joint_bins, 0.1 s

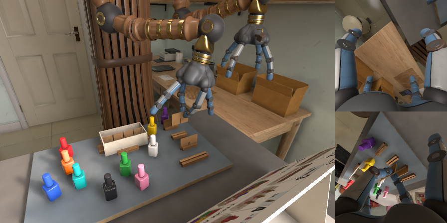R joints -14 14 -9 81 -11 -102 30, 601 -117 117, -4 -25 -97, 99 -17 0, 0, tips 0 -8 178, 127 0 172, 0 9 178, -127 0 172. L joints -23 10 24 102 -4 -111 88, 599 223 217, 0 -1 -100, 0 -100 1, 195, tips 0 110 179, 110 0 179, 0 -110 179, -110 0 179. Torso joints 686. Camera 1020 -528 445, -68 54 -49, 61 79 2

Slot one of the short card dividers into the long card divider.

130 125 127 137 127 125 117 0 128 128 128 128 128 128 128 128 128 128 128 128 128 128 128 128 128 128 128 255 128 128 128 128 128 128 128 128 128 128 128 128 128
